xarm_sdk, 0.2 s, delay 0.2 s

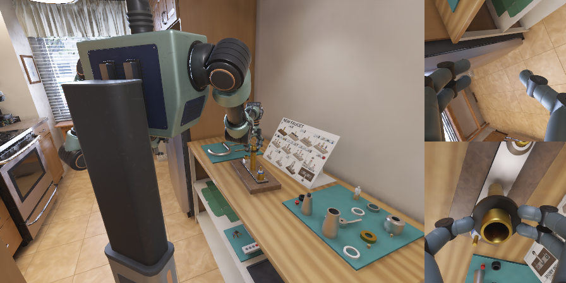R 597 -182 1024, -1 -2 -100, 91 -42 0, 47, tips 0 -32 131, 12 32 133, -12 32 133. L 459 327 1030, 69 13 -72, -71 -8 -70, 60, tips 0 39 145, 12 -38 147, -12 -38 146. Base. Camera -434 -426 1498, 84 40 -37, 42 -91 -5
right.set_servo_cartesian([596.6, -181.9, 1024.2, 180.0, 1.3, 65.3])
right.set_gripper_position(318)
right.move_thumb(0.0, -32.1, 131.0)
right.move_index(11.5, 32.3, 132.9)
right.move_middle(-11.5, 32.1, 132.8)
left.set_servo_cartesian([458.5, 327.3, 1030.1, -135.8, 1.9, -81.6])
left.set_gripper_position(406)
left.move_thumb(0.0, 39.1, 145.3)
left.move_index(11.5, -38.0, 146.8)
left.move_middle(-11.5, -38.4, 146.4)
base.move(0.0, 0.0, 0.0)

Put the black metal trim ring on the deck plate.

right.set_servo_cartesian([596.8, -182.3, 1013.2, 179.9, 1.2, 65.3])
right.set_gripper_position(217)
right.move_thumb(0.0, -20.4, 126.2)
right.move_index(11.5, 22.2, 129.7)
right.move_middle(-11.5, 22.0, 129.7)
left.move_thumb(0.0, 39.4, 145.3)
left.move_index(11.5, -38.3, 146.7)
left.move_middle(-11.5, -38.3, 146.4)
